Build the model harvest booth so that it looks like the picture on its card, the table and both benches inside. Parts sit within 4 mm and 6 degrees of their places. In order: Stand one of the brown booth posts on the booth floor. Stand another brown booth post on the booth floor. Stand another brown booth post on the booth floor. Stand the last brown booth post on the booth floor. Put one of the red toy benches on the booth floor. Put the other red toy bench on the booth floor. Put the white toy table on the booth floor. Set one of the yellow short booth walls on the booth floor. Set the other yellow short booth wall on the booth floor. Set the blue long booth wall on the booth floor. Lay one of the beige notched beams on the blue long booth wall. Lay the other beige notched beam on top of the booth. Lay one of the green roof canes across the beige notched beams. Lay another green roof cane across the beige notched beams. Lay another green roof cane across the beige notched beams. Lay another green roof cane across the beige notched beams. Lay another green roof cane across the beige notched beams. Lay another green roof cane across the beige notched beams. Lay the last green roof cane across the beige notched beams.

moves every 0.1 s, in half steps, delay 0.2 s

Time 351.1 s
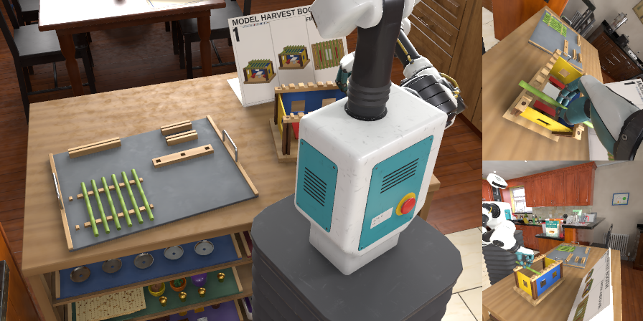C539 R578722602499600499401499490006t514537624i523558625m506558625r490543556l478542551e615686531

R500504497
R498504496
R498502496
R498502496
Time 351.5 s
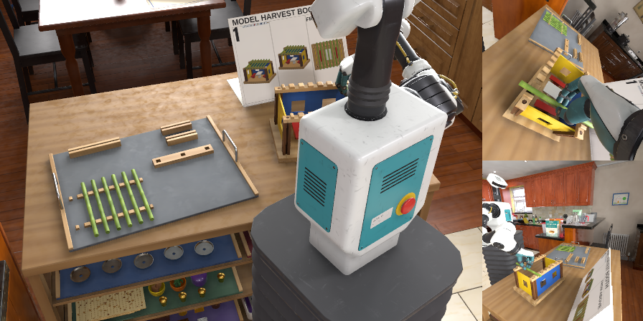C539 R578724602499600499400499490006t514537624i523558625m506558625r490543556l478542551e615687531

hold
hold
R500496497
hold
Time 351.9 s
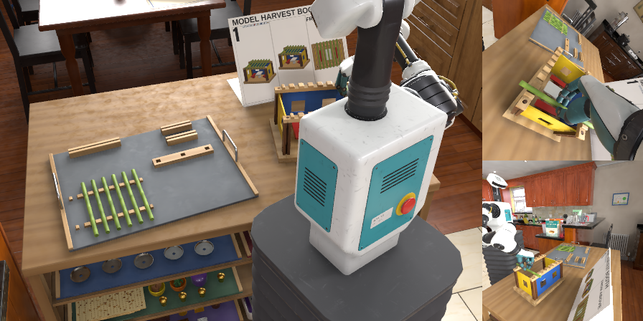C539 R578725602499600499401499490006t514537624i523558625m506558625r490543556l478542551e615687530

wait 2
Rt501504499i500498500m500497499
Rt500501500i500499500m500499500
Rt500498500i500502500m500502500
Rt500497500i500504500m500504500
hold
Rt500497500i500501500r500499501l500500501
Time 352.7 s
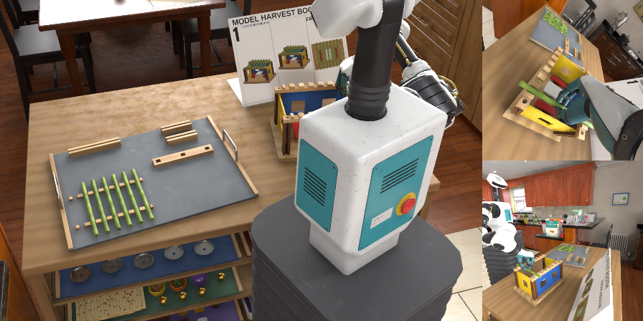C539 R578725602499600499401499490009t514535624i523559625m506559625r490543556l478542551e615687530

Ri500501500m500501500r500498504
Rt500498500i500501500m500501500r500499503l501498505
Rr500499506l500499503
R500492497i500501500l501498505
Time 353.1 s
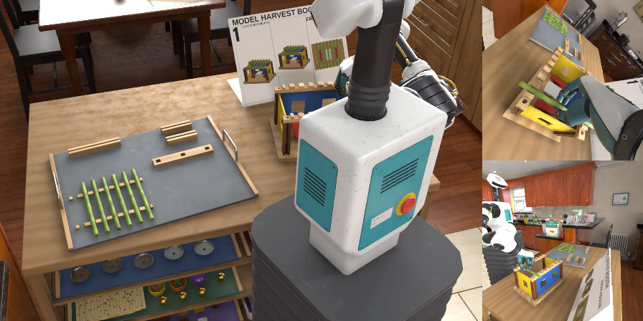C539 R578725602499600499401499490015t514532624i523562625m506562625r490542559l478541553e615687530

R498488496m500501500r500500502l500499504
R498484496r500500502l501499504
R500478497r500500502l500500502
R501468498
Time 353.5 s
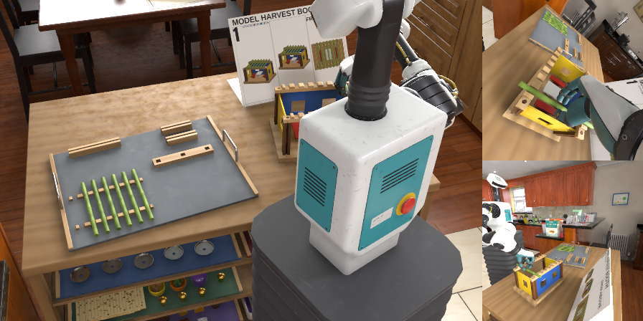C539 R578724602499600499401499490017t514531624i523563625m506563625r490541563l479539558e615686531

R500464497r500500502
R500466497r500499501
R500476497r500499501
R500486497
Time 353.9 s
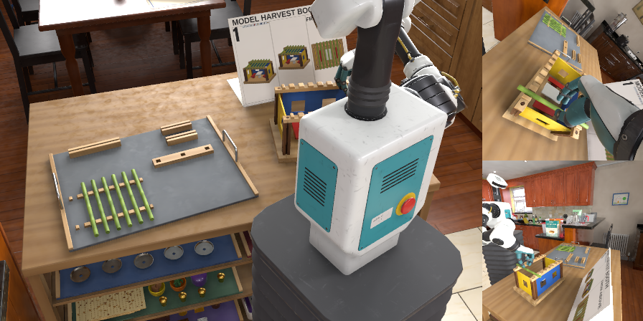C539 R579717602499600499400499490017t514531624i524563625m506563625r490541565l479539559e616684532

hold
hold
hold
hold
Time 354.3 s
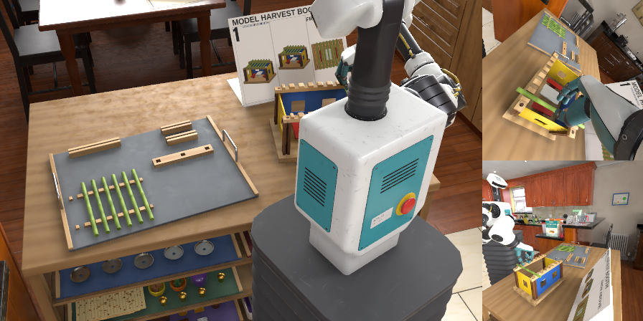C539 R579716602499600499401499490017t514531624i524563625m506563625r490540566l479539559e616684532

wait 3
R500498497 B500500501
B500500507
B500500516
B500500526
B500500535
B500500543
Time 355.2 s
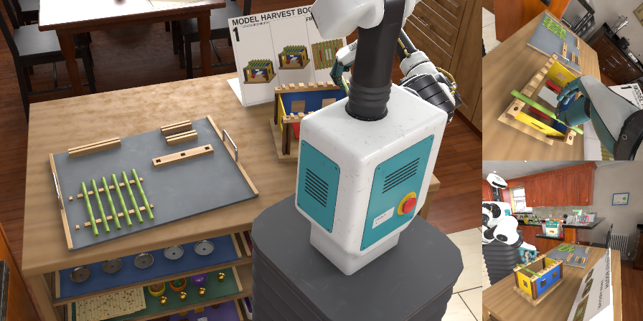C539 R569716604499600499401499484017t514531624i524563625m506563625r490540566l479539559e612684535

B500500550
R498496496 B500500558
B500500564
B500500570
